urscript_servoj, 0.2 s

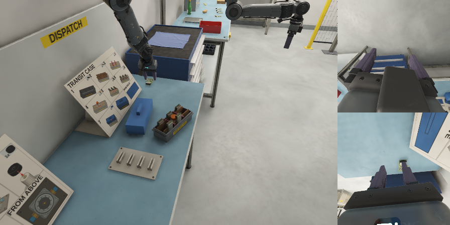R joints -49 63 -62 107 11 -19 -44, -170 -255 101, -13 33 -93, -93 -37 0, 44. L joints 7 3 13 93 9 -101 -21, 461 363 211, 0 0 -100, 0 -100 0, 94. Torso joints 733. Base. Camera 461 -1116 708, -39 66 -64, 86 50 -1
servoj([-0.8483, 1.0913, -1.0817, 1.8753, 0.1861, -0.3355, -0.7626]) # right
rq_move(136) # right
servoj([0.1255, 0.0571, 0.2193, 1.6204, 0.1514, -1.7574, -0.3735]) # left
rq_move(0) # left
set_torso([0.733])
set_base([0.000, 0.000, 0.0000])

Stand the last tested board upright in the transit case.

servoj([-0.8318, 1.0259, -1.0939, 1.7626, 0.1197, -0.1818, -0.7037]) # right
